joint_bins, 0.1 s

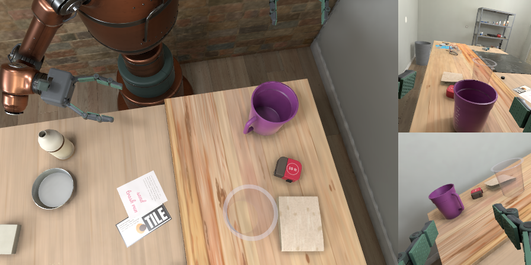R joints -28 27 58 133 -74 68 -32, 328 -410 247, 88 42 -21, 40 -91 -14, 90. L joints 33 54 -19 101 -68 36 -53, 636 129 284, 53 -84 -12, -85 -52 -11, 138. Torso joints 455. Camera 756 -584 1039, -20 29 -94, 81 58 1

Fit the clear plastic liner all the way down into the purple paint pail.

136 146 120 126 111 125 151 108 128 128 128 128 128 128 128 255 128
